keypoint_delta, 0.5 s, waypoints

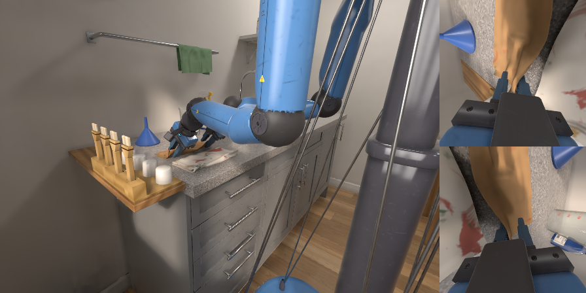R -57 260 877, -48 76 43, -57 -64 51, 24. L -170 259 745, -48 77 42, 57 64 -51, 23. Base. Camera 1199, 0 31 95, 100 -1 0

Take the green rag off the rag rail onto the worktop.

R515454488499498501504505497 L513453488503505496498499501
